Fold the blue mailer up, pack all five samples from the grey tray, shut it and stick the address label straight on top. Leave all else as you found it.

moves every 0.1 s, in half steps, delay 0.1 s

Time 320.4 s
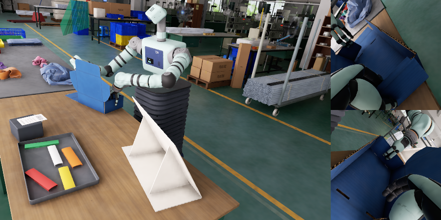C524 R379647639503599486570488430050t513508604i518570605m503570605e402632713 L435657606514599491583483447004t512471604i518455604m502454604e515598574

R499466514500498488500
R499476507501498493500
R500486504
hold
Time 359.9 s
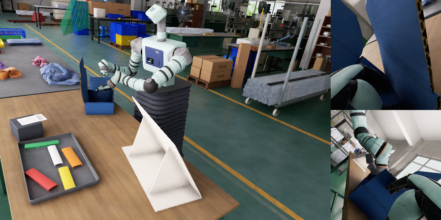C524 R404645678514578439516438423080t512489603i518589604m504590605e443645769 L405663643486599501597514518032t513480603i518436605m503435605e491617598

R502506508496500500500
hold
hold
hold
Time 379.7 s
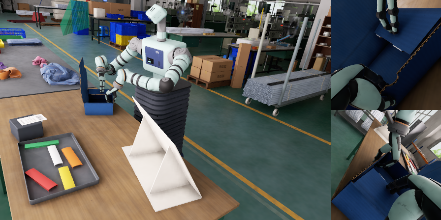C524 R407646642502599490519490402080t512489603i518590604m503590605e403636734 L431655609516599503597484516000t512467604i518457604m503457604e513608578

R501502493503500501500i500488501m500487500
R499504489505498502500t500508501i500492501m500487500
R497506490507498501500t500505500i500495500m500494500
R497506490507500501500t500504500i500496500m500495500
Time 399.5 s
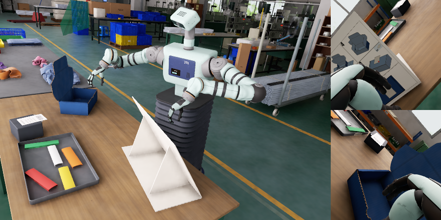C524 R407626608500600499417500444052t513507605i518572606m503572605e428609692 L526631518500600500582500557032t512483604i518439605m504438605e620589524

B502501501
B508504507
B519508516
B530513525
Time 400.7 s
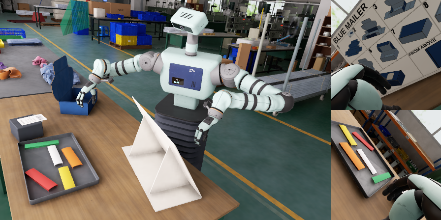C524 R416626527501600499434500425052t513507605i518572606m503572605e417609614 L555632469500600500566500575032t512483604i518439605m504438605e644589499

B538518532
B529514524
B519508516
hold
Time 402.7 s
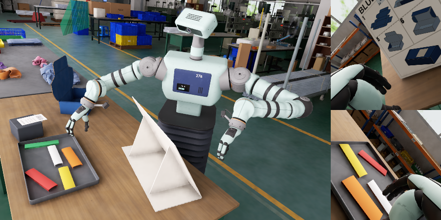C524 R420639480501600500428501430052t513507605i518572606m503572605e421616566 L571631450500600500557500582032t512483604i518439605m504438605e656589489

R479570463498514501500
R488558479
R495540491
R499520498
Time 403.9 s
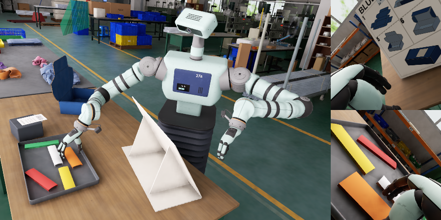C524 R415660471501600500421500439052t513507605i518572606m503572605e427624560 L571631450500600500557500582032t512483604i518439605m504438605e657589489

R502502503
hold
R501498502
hold
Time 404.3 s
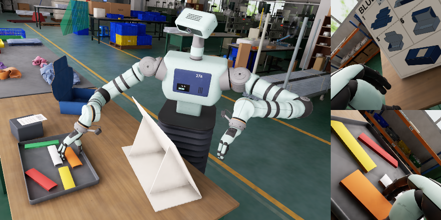C524 R415662471501600500421500439052t513507605i518572606m503572605e427625560 L571631450500600500557500582032t512483604i518439605m504438605e656589489

hold
Rt500503500i500498500m500497500
Rt500505500i500496500m500495500
Rt500505500i500496500m500495500
Rt500505500i500495500m500495500
Rt500504500i500495500m500495500
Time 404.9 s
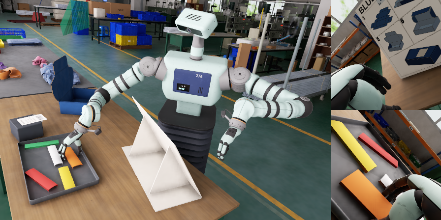C524 R415662471501600500421500439044t513511605i518568606m503567605e427625560 L571631450500600500557500582032t512483604i518439605m504438605e656589489

Rt500504500i500495500m500495500
Rt500504500i500494500m500495500
Rt500499500i500494500m500500499
Rt500503499i500498499m500499499
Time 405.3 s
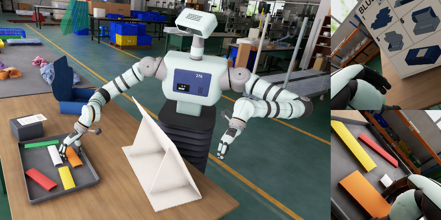C524 R415662471501600500421500439037t513513605i518563606m503563606e427625560 L571631450500600500557500582032t512483604i518439605m504438605e656589489

Rt500510498i500495498m500497499
Rt501518497i500492498m500495499
Rt501517497i499490498m500494499
Rt501517497
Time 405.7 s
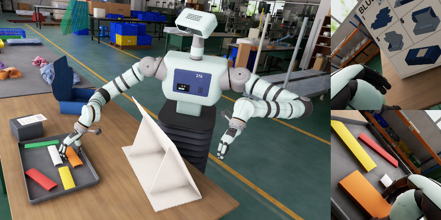C524 R415662471501600500421500439035t513515604i518562605m503563605e427625560 L571631450500600500557500582032t512483604i518439605m504438605e656589489

Ri499489498
Rm500494499
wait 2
R501492502
R501486502
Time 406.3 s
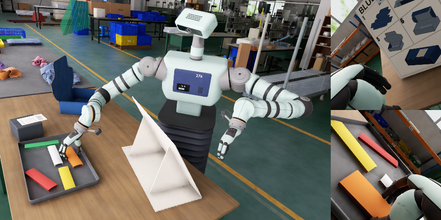C524 R415662471501600500421500439035t513515604i517562605m503562605e427625560 L571631450500600500557500582032t512483604i518439605m504438605e656589489

R503480501
R503476501
R501470502
R500466500
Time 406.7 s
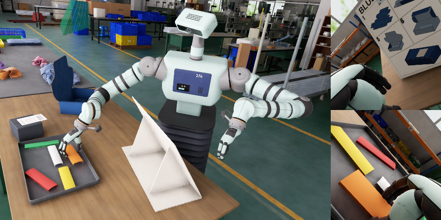C524 R415658471501600500421500439035t513515604i517562605m503562605e427624559 L571631450500600500557500582032t512483604i518439605m504438605e656589489

R500476500
hold
hold
hold
R498474517
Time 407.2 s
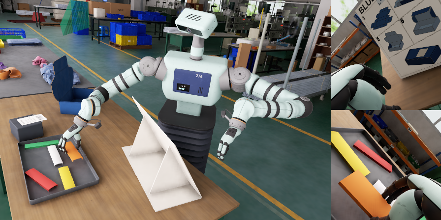C524 R415654470501600500421500439035t513515604i517562605m503562605e426623559 L571631450500600500557500582032t512483604i518439605m504438605e656589489

R495450537
R488442560500502500500
R479446581500506500500
R470458593500510500500
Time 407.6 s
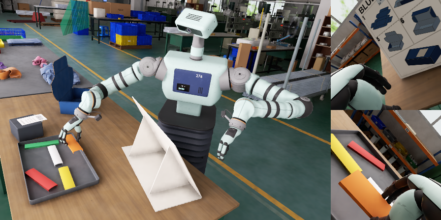C524 R413646478501600499420500440035t513515604i517562605m503562605e423619565 L571631450500600500557500582032t512483604i518439605m504438605e656589489

R465472597502514499500
R465480600502516499500e500480585
R465484602502516499500e510486586
R465484602503516501500e517486584
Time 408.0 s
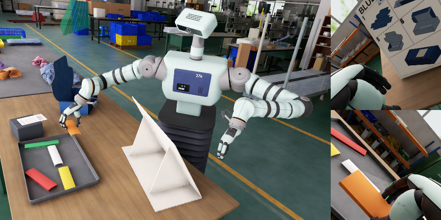C524 R406640499501600499415500447035t513515604i517562605m503562605e420613584 L571631450500600500557500582032t512483604i518439605m504438605e656589489

R465482602501516502500e524490583
R466482604501516502500e531496579
R466484604503516501500e536500572
R472488605503516501500i500490498m501493498
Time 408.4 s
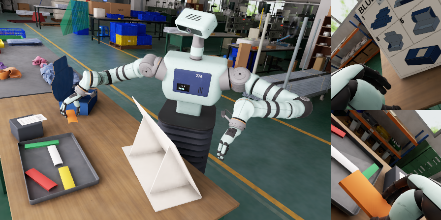C524 R398637521500600498409500457035t513515604i517562605m503562605e426612604 L571631450500600500557500582032t512483604i518439605m504438605e656589489

R478494608503518501500
R484496610502520499500
R488498610500522500500
R486498611501522502500
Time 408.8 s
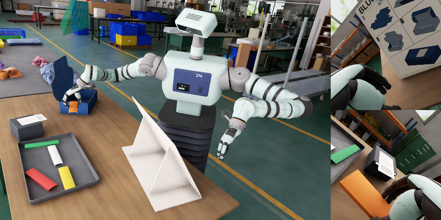C524 R393635544501600499405500470035t513515604i518562605m504562605e437612620 L571631450500600500557500582032t512483604i518439605m504438605e656589489

R486496609503520501500e562504550
R487496608503518501500e561506544
R490500609502518499500e564504540
R493504610500516500500e566504536
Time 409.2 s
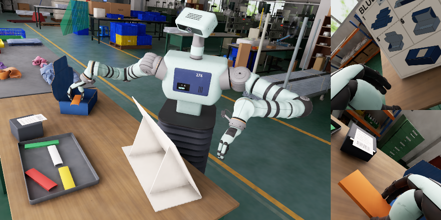C524 R389635568500600499401500484035t513515604i518562605m504562605e451613632 L571631450500600500557500582032t512483604i518439605m504438605e656589489

R496504612501512502500e570502534
R499506613503510501500e566502527
R500504606502508499500e559500520
R499506583500506500500e544500512
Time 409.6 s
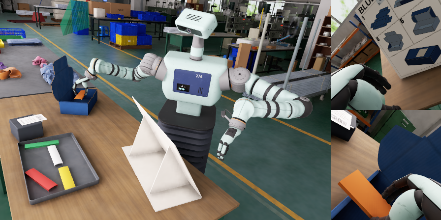C524 R388637592500600499400500494035t513515604i518562605m504562605e466614639 L571631450500600500557500582032t512483604i518439605m504438605e656589489

R499506556e527502508
R500502528
R499498507503502501500
hold
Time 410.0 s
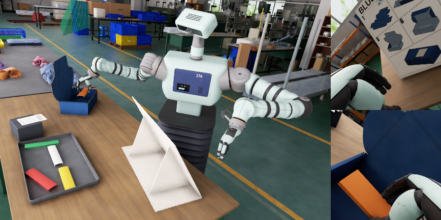C524 R388638605500600499400500497035t513515604i518562605m504562605e473614641 L571631450500600500557500582032t512483604i518439605m504438605e656589489

hold
hold
hold
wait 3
R501512506
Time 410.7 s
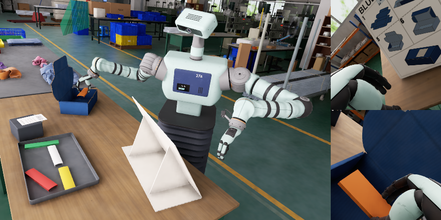C524 R387638605500600500400500497035t513515604i518562605m504562605e473614641 L571631450500600500557500582032t512483604i518439605m504438605e656589489

R501528513
R501540518
R503550517
R503558510
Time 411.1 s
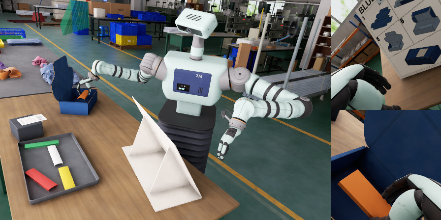C524 R387644607500600500400500497035t513515604i518562605m504562605e475618639 L571631450500600500557500582032t512483604i518439605m504438605e656589489

R501556502e516538475
R502544499e511532478
R502532499
R503524501
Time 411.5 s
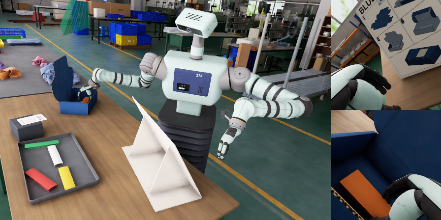C524 R388656608500600500400500497035t513515604i518562605m504562605e479625635 L571631450500600500557500582032t512483604i518439605m504438605e656589489

R503520501
R501514502
R501508502
hold
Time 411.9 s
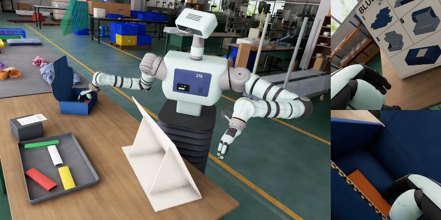C524 R388661608500600500400500497035t513515604i518562605m504562605e480628633 L571631450500600500557500582032t512483604i518439605m504438605e656589489

hold
hold
Rt501508499i500495500m500496499
Rt501500500i500499500m500499500
Rt500499500i500501500m500501500
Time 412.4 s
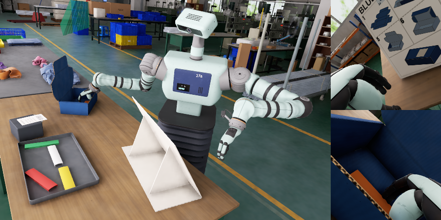C524 R388662608500600500400500497035t513514604i518562605m504562605e480628633 L571631450500600500557500582032t512483604i518439605m504438605e656589489

Rt499499500i500502500m500502500
Rt499499500i500503500m500503500
Rt500498500i500503500m500503500
Rt500496500i500505500m500505500
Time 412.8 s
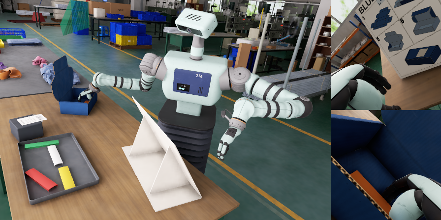C524 R388662608500600500400500497039t513512604i518564605m504564605e480628633 L571631450500600500557500582032t512483604i518439605m504438605e656589489

Rt500497500
hold
hold
hold
hold
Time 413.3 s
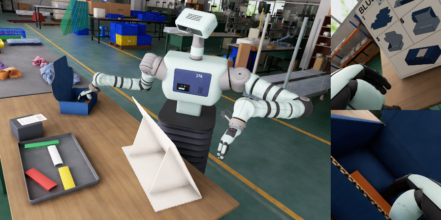C524 R388662608500600500400500497047t513509604i518569605m504569605e480628633 L571631450500600500557500582032t512483604i518439605m504438605e656589489

R499470503
R499440503
R502416499
R502404492497498499500
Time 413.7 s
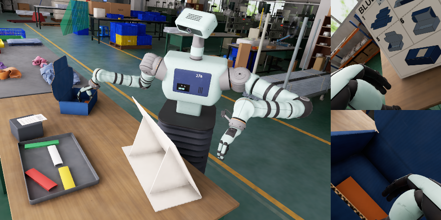C524 R388654608500600500400500497047t513509604i518569605m504569605e479625635 L571631450500600500557500582032t512483604i518439605m504438605e656589489

R503420460497496499500e464460518
R501444424500496500500e451478502
R501464403500494500500e442486491
R503478395499492498500e437492482
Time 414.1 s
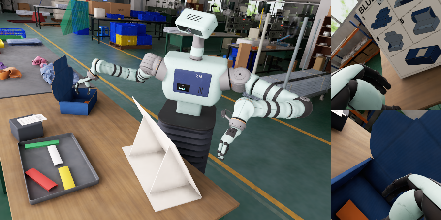C524 R388638596500600500400500495047t513509604i518569605m504569605e471616639 L571631450500600500557500582032t512483604i518439605m504438605e656589489

R503486395499492498500e432496474
R504490397500490500500
R507494398498486501500
R509500398498484501500
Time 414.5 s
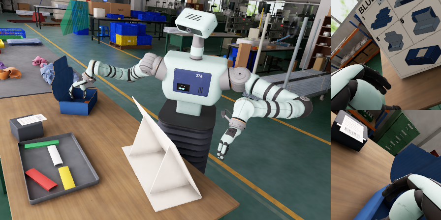C524 R389636573500600500401500488047t513509604i518569605m504569605e456614634 L571631450500600500557500582032t512483604i518439605m504438605e656589489

R511502397500482500500
R513504396499480498500e442508445
R510504396497480499500
R510504396498480501500
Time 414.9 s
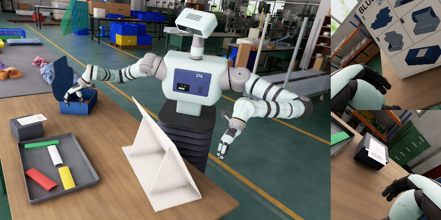C524 R391637549500600500404500474047t513509604i518569605m504569605e442615623 L571631450500600500557500582032t512483604i518439605m504438605e656589489

R516504397498482501500
R522502400497486499500
R527502400497490499500
R533504399497492499500e459504415
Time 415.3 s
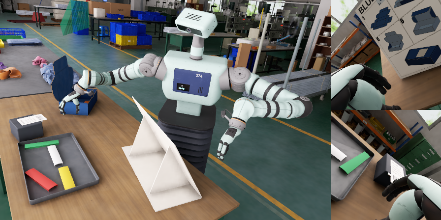C524 R395639526500600500407500463047t513509604i518569605m504569605e430614608 L571631450500600500557500582032t512483604i518439605m504438605e656589489

R533506399499494498500e467506408
R530506398499494498500e475506406
R530504398497492499500e483508404
R532506402e491516402
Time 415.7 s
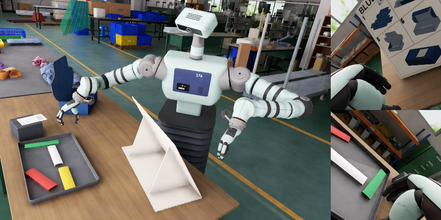C524 R401641503501600501409501458047t513509604i518569605m504569605e422615588 L571631450500600500557500582032t512483604i518439605m504438605e656588489

R534504401497494499500e500518402
R535504400498492501500e510520400
R537504399498494501500
R536504397497494499500
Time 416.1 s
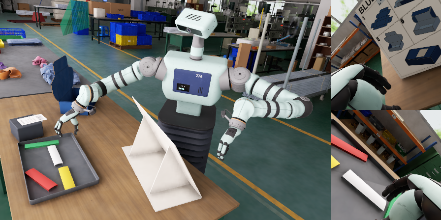C524 R408643481500600501411500454047t513509604i518569605m504569605e422618566 L571631450500600500557500582032t512483604i518439605m504438605e656589489

R536506397497494499500
R537506399497494499500
R535506400497492499500
R532510402497492499500
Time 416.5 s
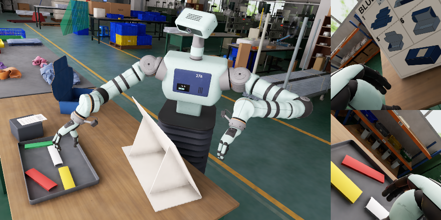C524 R416644458500600501413501451047t513509604i518569605m504569605e428620544 L571631450500600500557500582032t512483604i518439605m504438605e656589489

R531528412
R529546424
R521550447498498501500
R511540471
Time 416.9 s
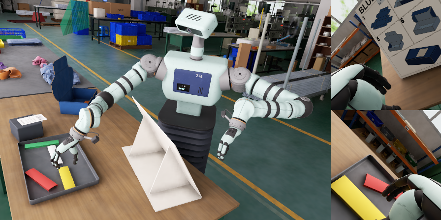C524 R421652439501600501414501449047t513509604i518569605m504569605e437618527 L571631450500600500557500582032t512483604i518439605m504438605e656589489

R506522490497498499500
R504506500
hold
hold
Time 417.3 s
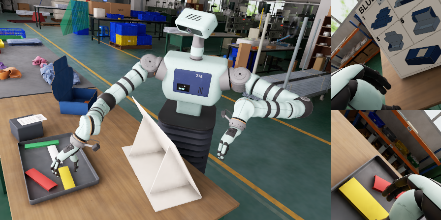C524 R422656436501600500415500448047t513509604i518569605m504569605e440618524 L571631450500600500557500582032t512483604i518439605m504438605e657589489

R503508501t500499500i500502500m500502500
R502518499
R502520499i500501500m500501500
R503514501
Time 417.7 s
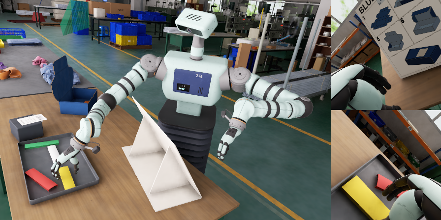C524 R423660436501600500415500448049t513508604i518571605m504571605e441619524 L571631450500600500557500582032t512483604i518439605m504438605e657589489

R500510504
R499506503
hold
hold
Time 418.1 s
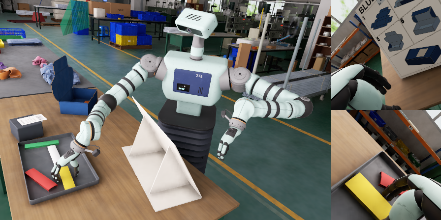C524 R423662436501600500415500448049t513508605i518570605m504570605e442620524 L571631450500600500557500582032t512483604i518439605m504438605e657589489

Rt500503500i500497500m500497500
Rt500505500i500495500m500495500
Rt500505500
Rt500505500i500495500m500495500
Rt500504500i500495500m500495500
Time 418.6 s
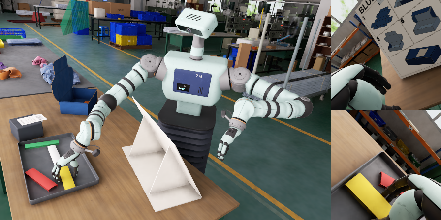C524 R423662436501600500415500448041t513512605i518567605m504566605e442619524 L571631450500600500557500582032t512483604i518439605m504438605e657589489

Rt500504500i500495500m500495500
Rt500504500i500495500m500495500
Rt500504500i500494500m500495500
Rt500499500i500494500m499500500
